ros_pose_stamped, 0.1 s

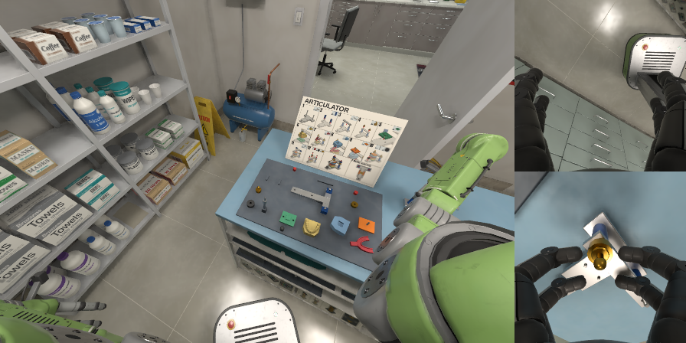R 367 -711 80, -7 -2 -100, 33 -94 0, 36, tips 19 -26 131, 18 26 130, -18 25 130, -18 -25 131. L 202 461 87, 0 0 -100, 0 -100 0, 126, tips 18 74 147, 18 -74 147, -18 -74 147, -18 74 147. Base. Head -10 50. Camera 108 -15 698, 63 -11 -77, -17 -98 0
right_pose: {position: {x: 0.3667, y: -0.7106, z: 0.0797}, orientation: {x: 0.985, y: 0.168, z: -0.034, w: 0.003}}
right_gripper: {position: 0.0357}
right_thumb: {thumb_x: 0.0189, thumb_y: -0.0255, thumb_z: 0.1308}
right_index: {index_x: 0.0184, index_y: 0.0262, index_z: 0.1305}
right_middle: {middle_x: -0.0184, middle_y: 0.0246, middle_z: 0.1303}
right_ring: {ring_x: -0.0184, ring_y: -0.0247, ring_z: 0.1306}
left_pose: {position: {x: 0.2021, y: 0.4611, z: 0.0871}, orientation: {x: -1.000, y: 0.000, z: 0.001, w: 0.000}}
left_gripper: {position: 0.1261}
left_thumb: {thumb_x: 0.0184, thumb_y: 0.0740, thumb_z: 0.1466}
left_index: {index_x: 0.0184, index_y: -0.0741, index_z: 0.1465}
left_middle: {middle_x: -0.0184, middle_y: -0.0741, middle_z: 0.1465}
left_ring: {ring_x: -0.0184, ring_y: 0.0741, ring_z: 0.1465}
base: {forward: 0.0000, left: 0.0000, turn_left: 0.000}
head: {pan: -0.174, tilt: 0.877}

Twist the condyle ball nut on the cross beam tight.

right_pose: {position: {x: 0.3677, y: -0.7118, z: 0.0794}, orientation: {x: 0.979, y: 0.202, z: -0.034, w: 0.004}}
right_gripper: {position: 0.0345}
right_thumb: {thumb_x: 0.0189, thumb_y: -0.0254, thumb_z: 0.1309}
right_index: {index_x: 0.0184, index_y: 0.0254, index_z: 0.1305}
right_middle: {middle_x: -0.0184, middle_y: 0.0247, middle_z: 0.1303}
right_ring: {ring_x: -0.0184, ring_y: -0.0249, ring_z: 0.1305}
left_pose: {position: {x: 0.2023, y: 0.4610, z: 0.0871}, orientation: {x: -1.000, y: 0.000, z: 0.001, w: 0.000}}
